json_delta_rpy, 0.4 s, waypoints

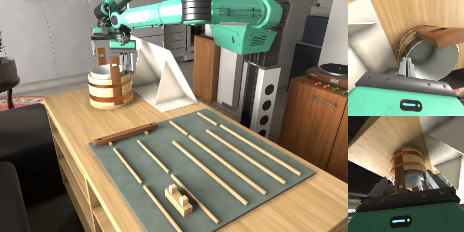R 699 -159 196, 11 51 -85, -98 20 0, 110. L 659 -9 160, 3 -1 -100, 95 -32 3, 2. Base. Camera 954 1207 541, -36 -81 -45, -91 41 0

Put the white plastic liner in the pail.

{"right": {"position": {"x": 0.3, "y": -0.1, "z": -0.2}}, "left": {"position": {"x": -2.5, "y": 1.7, "z": -4.5}, "rotation": {"roll": 0.0, "pitch": -0.1, "yaw": 0.0}, "grip": 0.00}, "base": {"forward": 0.1, "left": 0.0, "turn_left": 0.0}}
